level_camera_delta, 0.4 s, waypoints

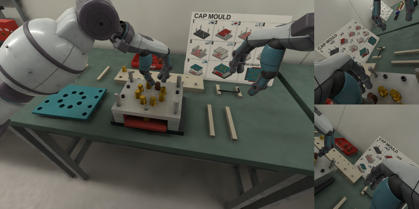R 244 219 331, -1 99 12, -9 -12 99, 70, tips 22 13 153, 33 103 155, 9 103 154. L 0 280 418, 10 99 6, -83 12 -55, 20, tips 21 -38 153, 34 -78 154, 9 -78 154. Base. Camera 412, 0 70 72, 100 0 0

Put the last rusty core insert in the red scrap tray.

R500500500500500500501t500500500i500500500m500500500 L501519501500499500493t500496500i500505500m500505500 B500500500
